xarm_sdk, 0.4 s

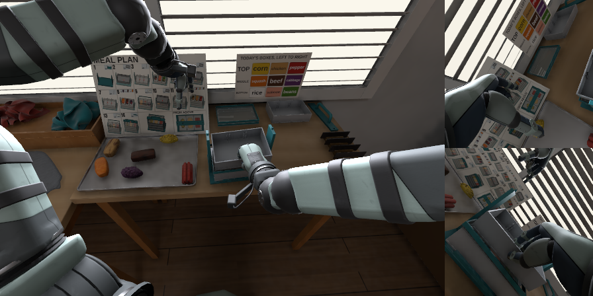R 479 97 98, 47 24 -85, 69 50 52, 0, tips 12 31 104, 20 44 105, 1 42 105, -8 36 47. L 540 299 230, -1 0 -100, -100 -10 1, 56, tips 12 8 104, 12 -86 105, 5 -37 62, -8 -34 55. Base. Head 21 46. Camera 130 30 514, 65 25 -72, 35 -94 0
right.set_servo_cartesian([478.9, 97.5, 97.9, 148.4, 4.0, 123.2])
right.set_gripper_position(0)
right.move_thumb(12.1, 31.5, 104.3)
right.move_index(19.7, 43.8, 105.0)
right.move_middle(1.5, 41.7, 105.0)
right.move_ring(-8.4, 35.8, 46.5)
left.set_servo_cartesian([540.5, 298.5, 230.4, 179.6, 0.3, -84.4])
left.set_gripper_position(592)
left.move_thumb(12.3, 7.5, 104.1)
left.move_index(12.4, -85.8, 104.9)
left.move_middle(5.3, -36.6, 61.9)
left.move_ring(-8.2, -33.7, 55.1)
base.move(0.0, 0.0, 0.0)
head.move(20.7, 45.8)

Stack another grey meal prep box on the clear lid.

right.set_servo_cartesian([477.4, 101.0, 92.7, 147.8, 2.0, 123.6])
right.move_thumb(13.0, 45.0, 99.6)
right.move_index(18.0, 36.7, 102.1)
right.move_middle(4.1, 32.2, 99.2)
right.move_ring(-8.3, 35.4, 46.9)
left.set_servo_cartesian([540.2, 298.7, 230.6, 179.6, 0.3, -84.4])
left.set_gripper_position(591)
left.move_thumb(12.4, 7.4, 104.1)
left.move_index(12.3, -85.7, 104.5)
left.move_middle(5.3, -36.6, 62.0)
left.move_ring(-8.3, -33.9, 54.8)
base.move(0.2, -0.1, 0.0)
